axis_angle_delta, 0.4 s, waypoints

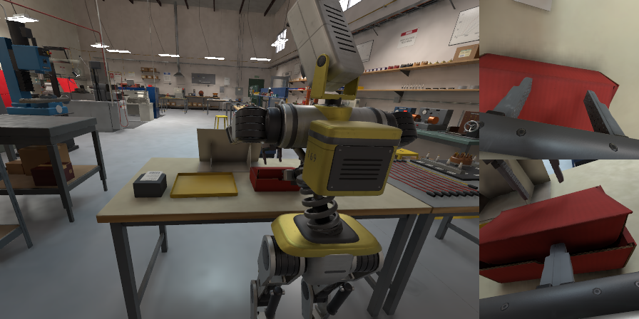R 392 -27 87, 89 11 -45, 10 -99 -5, 0. L 551 5 115, 1 -18 -98, 1 -98 18, 77. Base. Camera -512 311 485, 94 -10 -32, -9 -99 5

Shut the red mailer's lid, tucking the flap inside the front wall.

right position: 0.2 0.0 -0.5; rotation: -0.23 0.97 -0.01 1.2
left position: -8.2 -0.2 2.3; rotation: 0.99 0.07 0.07 4.9
base: 0.0 0.0 0.0
